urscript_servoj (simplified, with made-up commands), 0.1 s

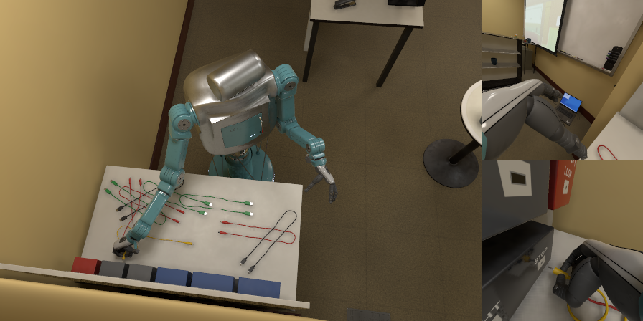R joints 27 23 45 61 -32 -57 89, 398 -737 20, 44 -25 -86, -50 -87 0, 0, tips 17 36 106, 19 56 108, 6 45 62. L joints 11 -1 4 123 10 -69 57, 530 197 192, 53 -62 -58, -76 -65 0, 96, tips 15 12 123, 21 -106 124, 4 -106 125. Torso joints 381. Base. Camera 861 -245 1781, -37 11 -92, 39 92 -4
right: servoj([0.4743, 0.4072, 0.7824, 1.0705, -0.5535, -0.9961, 1.5571])
right: rq_move(255)
right: set_thumb([0.017, 0.036, 0.106])
right: set_index([0.019, 0.056, 0.108])
right: set_middle([0.006, 0.045, 0.062])
left: servoj([0.1935, -0.0156, 0.0714, 2.1535, 0.1723, -1.1956, 0.9933])
left: rq_move(0)
left: set_thumb([0.015, 0.012, 0.123])
left: set_index([0.021, -0.106, 0.124])
left: set_middle([0.004, -0.106, 0.125])
set_torso([0.381])
set_base([0.000, 0.000, 0.0000])

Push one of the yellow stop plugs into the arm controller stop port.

right: servoj([0.4737, 0.4065, 0.7817, 1.0702, -0.5527, -0.9951, 1.5563])
right: set_thumb([0.019, 0.044, 0.103])
right: set_index([0.021, 0.046, 0.102])
right: set_middle([0.006, 0.045, 0.061])
